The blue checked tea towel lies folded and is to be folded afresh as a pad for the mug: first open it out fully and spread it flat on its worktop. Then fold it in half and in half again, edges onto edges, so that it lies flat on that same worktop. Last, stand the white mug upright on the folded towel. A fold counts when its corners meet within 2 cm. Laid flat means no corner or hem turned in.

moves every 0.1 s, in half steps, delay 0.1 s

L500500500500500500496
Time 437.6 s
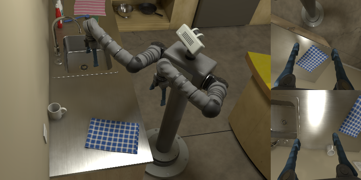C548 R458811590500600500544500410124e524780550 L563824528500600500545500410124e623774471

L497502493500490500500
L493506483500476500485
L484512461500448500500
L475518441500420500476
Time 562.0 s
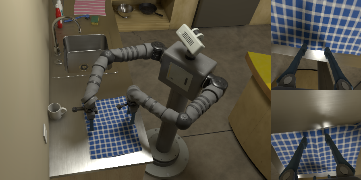C548 R462879508500600500474500597069e483803588 L526879524500600500475500597070e596815478

R500500500500500500500
hold
hold
R498508500 L500508500
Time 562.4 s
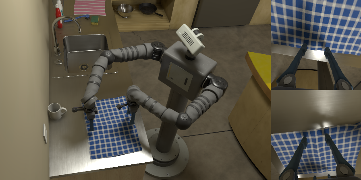C548 R462879508500600501474499597069e483803588 L526879524500600500475500597070e596815478

R498518500500500500497 L500518500
R498532500 L502532500
R498542498 L502542500
R498542498498500500500 L502542500
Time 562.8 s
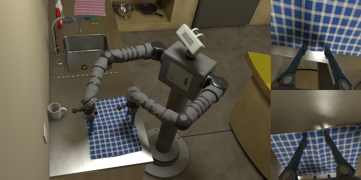C548 R461882508500600501474499597068e483804588 L526882524500600500475500597070e596817478

R498536500 L500538500e500530502
R498522500 L500528500e500524502
R500514500 L500518500
hold
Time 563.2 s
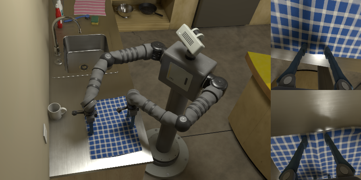C548 R461888508500600500474500597066e483808588 L526888524500600500475500597070e596821478

hold
hold
hold
R500504500 L500508500500498498497
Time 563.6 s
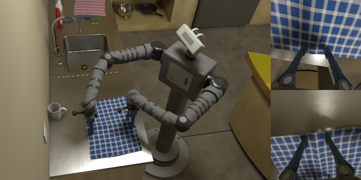C548 R461888508500600500474500597066e482808588 L526888524500600500475500597070e596822478

L500508500500498498490
hold
hold
L502508500500500500497
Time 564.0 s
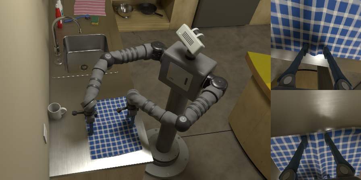C548 R461888508500600500474500597066e482808588 L526888524500600500474500597060e596822479

hold
hold
L502508500500500500493
hold
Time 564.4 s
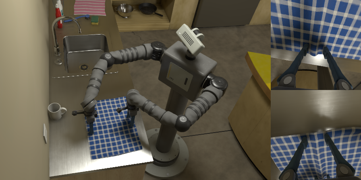C548 R461888508500600500474500597066e482808588 L526888524500600500474500597050e596822479

hold
hold
L500508500500500500492
hold
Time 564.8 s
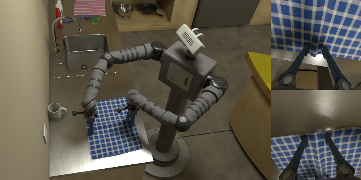C548 R461888508500600500474500597066e482808588 L526888524500600500474500597045e596822478

hold
hold
hold
hold
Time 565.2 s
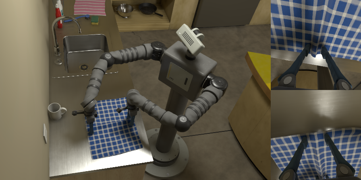C548 R461888508500600500474500597066e482808588 L526888524500600500474500597043e596822479

hold
hold
hold
hold
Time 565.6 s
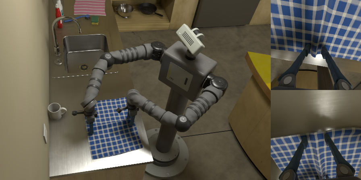C548 R461888508500600500474500597066e482808588 L526888524500600500474500597043e596822479

hold
hold
hold
hold
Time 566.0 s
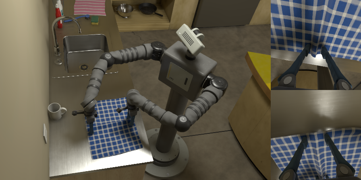C548 R461888508500600500474500597066e482808588 L526888524500600500474500597043e596822479

hold
hold
hold
hold
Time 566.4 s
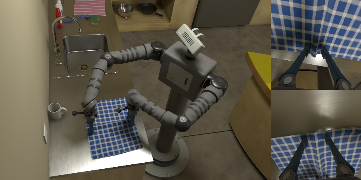C548 R461888508500600500474500597066e482808588 L526888524500600500474500597043e596822479

hold
hold
hold
hold
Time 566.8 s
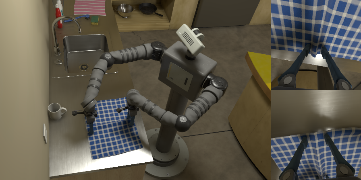C548 R461888508500600500474500597066e482808588 L526888524500600500474500597043e596822479

hold
hold
hold
hold
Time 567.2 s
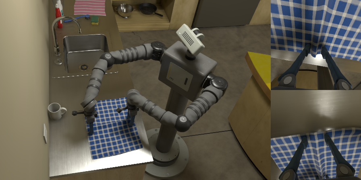C548 R461888508500600500474500597066e482808588 L526888524500600500474500597043e596822479

hold
hold
hold
hold
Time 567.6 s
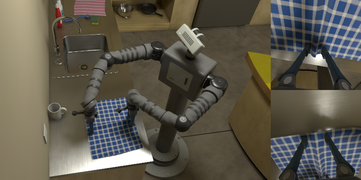C548 R461888508500600500474500597066e482808588 L526888524500600500474500597043e596822479

hold
hold
hold
hold
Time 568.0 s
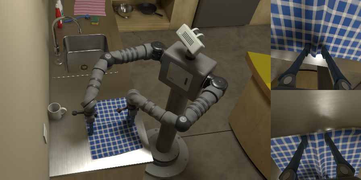C548 R461888508500600500474500597066e482808588 L526888524500600500474500597043e596822479

hold
hold
hold
hold
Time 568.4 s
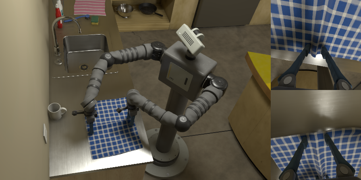C548 R461888508500600500474500597066e482808588 L526888524500600500474500597043e596822479

hold
hold
hold
hold
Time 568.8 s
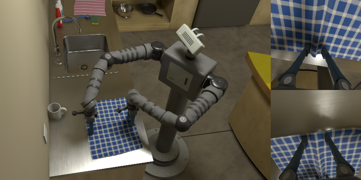C548 R461888508500600500474500597066e482808588 L526888524500600500474500597043e596822479

hold
hold
hold
hold
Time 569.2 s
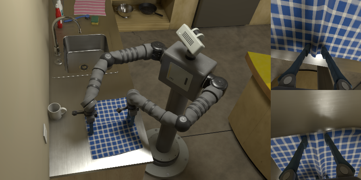C548 R461888508500600500474500597066e482808588 L526888524500600500474500597043e596822479

hold
hold
hold
hold
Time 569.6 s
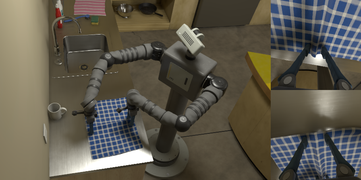C548 R461888508500600500474500597066e482808588 L526888524500600500474500597043e596822479

L500508498500500500493
hold
hold
hold
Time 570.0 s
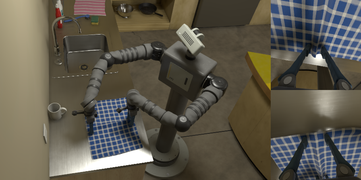C548 R461888508500600500474500597066e482808588 L526888524500600500474500597036e596822478

L500508500
hold
hold
hold
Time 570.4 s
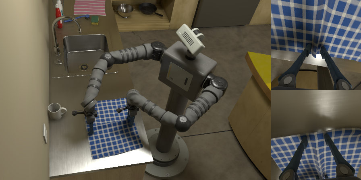C548 R461888508500600500474500597066e482808588 L526888524500600500474500597036e596822478

R502506500 L502508500498502500500
R502508500502500500490 L504508501
R504508501502500500490
R504508501502500500490 L506508501500502500494
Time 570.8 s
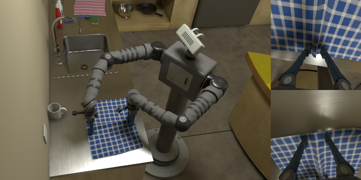C548 R461888508500600500474500597066e482808588 L526888524500600499474501597036e596822479

R506508501
R504508503500500500490 L506510501500500498490
R506508503500500500490 L506510501500500498490
R505510505500500500490 L506510501500500498490
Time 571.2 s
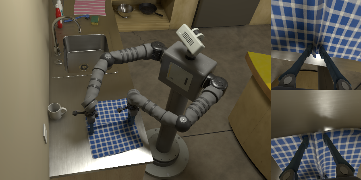C548 R462888508500600499474500597047e482808588 L527888525500600500475500597024e596822478

R504510503502500500490 L506510501500500500490
R504510503502500500490 L506508499500500500492
R504510503502500500490 L506510499500500500493
R504512503500500500490
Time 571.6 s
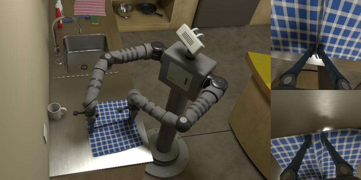C548 R463888508500600500475500597031e482808588 L528889525500600500475500597005e597822478

R503512505500500500490 L504508501
R503512505502500498490 L506508501
R501510504502500500492
R502510502502500500492
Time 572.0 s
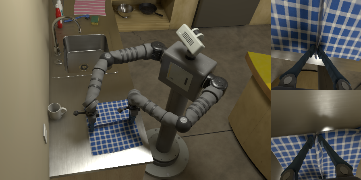C548 R463888508500600500474500597011e482808589 L528889525500600500475500597005e597822478

hold
R500508502500500500495
R500506502
R497502504 L502504500
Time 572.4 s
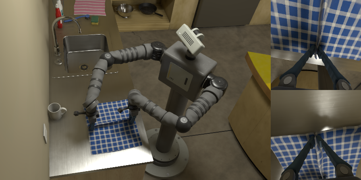C548 R463889508500600499474500597003e482808589 L528889525500600500475500597005e597822478

R498498502 L502500500
R498490502502500500500 L502492500
R500474502 L502476500
R500458500 L500460500
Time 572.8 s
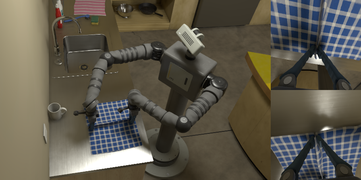C548 R463887509500600500474500597003e482808589 L529888525500600500475500597005e597821478

R500446500 L500446500
R500446500 L500444500
R500460500 L500458500
hold
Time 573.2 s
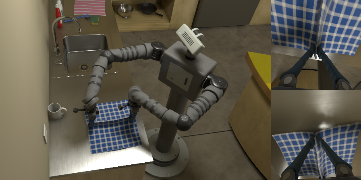C548 R463879509499600500474500597003e482803589 L528879525500600500475500597005e597816477

R500492500
hold
hold
hold
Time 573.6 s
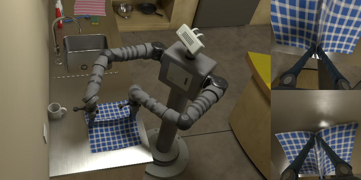C548 R463878509500600500474500597003e482802589 L528878525500600500475500597005e597815477

hold
R504482503500504500500 L505482495498504500500
R509460507500510500500 L512460488498508500500
R518424513500518500500e501452520 L524424475500516500500
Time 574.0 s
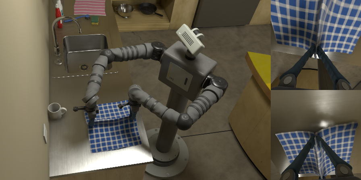C548 R464876509499600500476500597003e482801590 L529876524500600499477501597005e597813477

R527400520500526498500e502438529 L534398467500524500500
R542386531501536496500 L541386456500536500500
R556388545501546496500 L545386446500546498500e555420470
R570396560503556494500 L548396439500554498500
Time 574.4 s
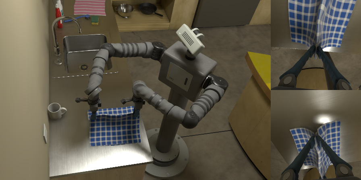C548 R470859513500600499494501600003e482791596 L535859518500600499494501600005e605801472

R582404570503562494500 L549402433500562498500
R589410575503566492500 L551408431500566498500
R591412577503568492500 L550410429500568498500
R593414577504568490500 L550412429500568498500
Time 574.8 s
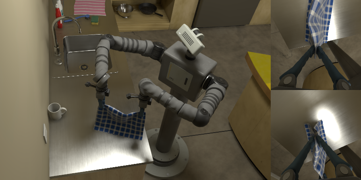C548 R483843525503600499530500596003e481784608 L543843506500600500530500595005e616789467

R595418576504566490500 L549418433500566498500
R606434573503560492500 L547436445500564498500
R615454569505552493500 L543454458500562500500
R626476562507544493500 L537476469500558500500
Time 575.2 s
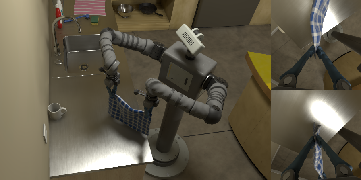C548 R498832535506600498558498582003e481781617 L550832497500600500559500581005e625781466

R633490557507538493500 L536490479500556500500
R637498556507536493500 L533498485498554498495
R639500554507536493500e499502492 L532498487498554498500
R641502555507536491500e501500484 L534500487500554498500
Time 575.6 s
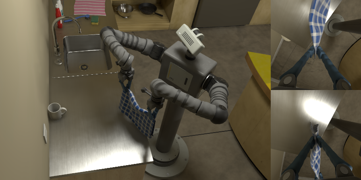C548 R519830545508600500574494567003e481781620 L556830494500600500581500558005e632778464

R639502554507534491500 L532502487500554500500
R632512551505532493500 L532510489500550500500
R616526545505528493500 L528526490500544500500
R582556531503520494500 L517554493500532498500
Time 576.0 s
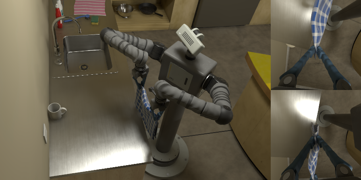C548 R544832554511599501586490549003e481781615 L562832492500600499596500529004e639777463

R546582517503514494500e484558471 L507582493500520498500
R501600504502510498500e478580488 L483598493500510500500
R462602494500510500500 L455602489499504504500
R426594484499512506500 L422594484499502506500e442564495
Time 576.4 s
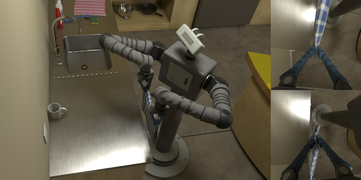C548 R548844556513599502589487543003e479788611 L562844490501600499598500520004e639783461

R398584478499516508500 L396584480499500508500
R380576475498518512500 L378574475499500508500
R373572474500520512500 L373570474498500510500
R370570476500518512500 L371568472496500514500
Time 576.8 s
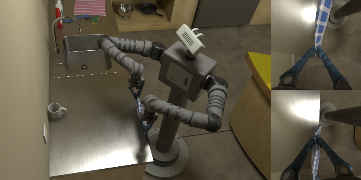C548 R530860552509600501593491534003e476799620 L542859487497600499598503519003e624794462

R369570473500518512500 L371568472495500517500
R369570473498514510500 L371568472494500523500
R369570473498512510500 L371568474494500527500
R371570474499510508500 L371568474493500529500
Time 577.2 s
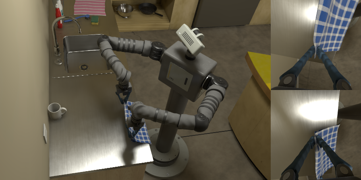C548 R508871548505600500596495526003e475804626 L521871482487599497597513519003e611803467

R373568474499510508500 L373566472493498531500
R384566476499510506500 L384562476493498529500
R400558478499508506500 L402556479494500527500
R429548485 L429542485495500519500
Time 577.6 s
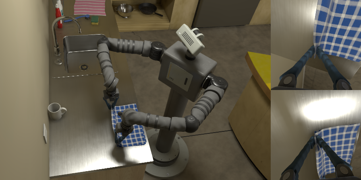C548 R489882545502600500598498521003e475809626 L502882478473596494594528519003e603814472

R457532489499502504517e499506492 L455530489496500514513
R477518494 L475514494
R486508496500500502540 L486502496499500506527
R488504496 L488494496
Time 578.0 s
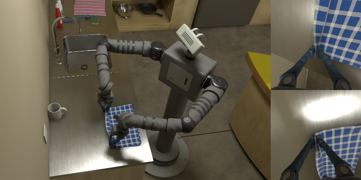C548 R483886543501600500598499520003e475810625 L497885477468594493593533518004e601817474

R488500496 L488492496500500502500
R483496495 L485492496
R475496494 L480494497
R463496492 L474496496
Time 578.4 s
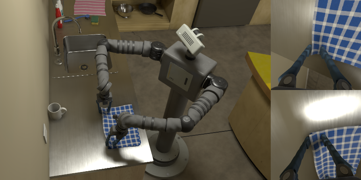C548 R481887543500600500598499520044e475810625 L494884477467594493592534518031e600817475

R457498491 L469498493
R453492491 L469494493
R457486491500500500504 L470488495500500500503
R469472493 L478474497
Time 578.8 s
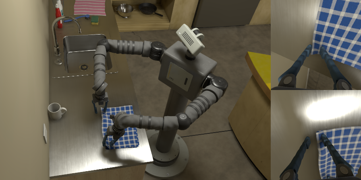C548 R473885541501600501598499520044e475809623 L489883476467594493592534518031e594817480

R483458495500500502513 L486460498500500500510
R490430498 L492436499
R494400499500500502506 L494412499500500500510
R494394499 L494406497
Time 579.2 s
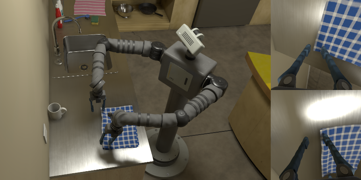C548 R470876541500600500598500520060e475805624 L487874475467594493592534518044e592811482

R496408499 L496420499
R498442500 L498448500
R500470500
hold
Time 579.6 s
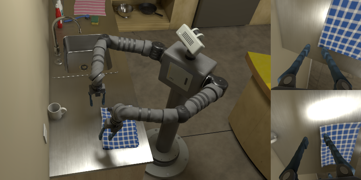C548 R470863541500600500598500520060e476799624 L487863475467594493592534518044e592805483

hold
hold
L496514501498502500500
L491530503498504500497e495526503
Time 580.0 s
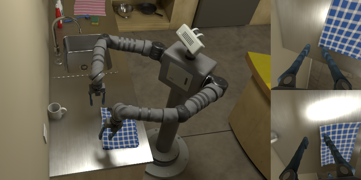C548 R470863541500600500598500520060e476799624 L486863475467594493592534518044e591805483

L487556506496508499500
L485574506496510501500
L485580506496510501500
L487574504
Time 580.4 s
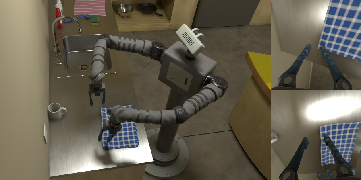C548 R470863541500600500598500520060e476799624 L485872476467594493593534513041e590810484

L490558502
L492544501
L490530496
L488520496
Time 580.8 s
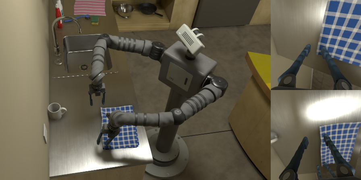C548 R470863541500600500598500520060e476799624 L483882476466594493593534511041e588816486

L485512496
L484508498
L486504498
L490502498
